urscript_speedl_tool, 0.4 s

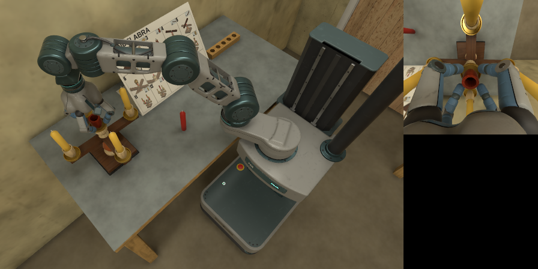R -333 706 480, 1 100 0, -100 1 0, 50, tips 0 -34 157, 35 0 157, 0 34 157, -35 0 157. Base. Camera 938, 1 86 52, 100 -1 0

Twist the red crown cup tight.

speedl(in_tool([0.000, 0.000, 0.000, 0.00, 0.00, 0.00]), a=5)
rq_move(192)
set_thumb([0.000, 0.015, 0.000])
set_index([-0.019, 0.000, 0.000])
set_middle([0.000, -0.014, 0.000])
set_ring([0.017, 0.000, 0.000])
set_base([0.000, 0.000, 0.000])
